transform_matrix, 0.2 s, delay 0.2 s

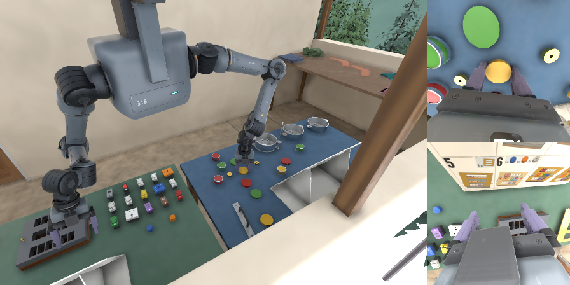R 249 -427 182, 17 -18 -97, -1 -98 18, 94. L 226 339 13, 0 0 -100, 58 82 0, 54. Base. Camera 824 -267 835, -66 46 -60, 59 81 -3
right matrix: 0.985 -0.013 0.171 0.249 0.018 -0.984 -0.176 -0.427 0.171 0.177 -0.969 0.182; gripper: 0.094
left matrix: -0.815 0.579 0.005 0.226 0.579 0.815 0.002 0.339 -0.003 0.004 -1.000 0.013; gripper: 0.054
base: 0.000 0.000 0.000

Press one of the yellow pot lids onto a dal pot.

left matrix: -0.816 0.579 0.005 0.226 0.579 0.816 0.002 0.339 -0.003 0.005 -1.000 0.023; gripper: 0.043
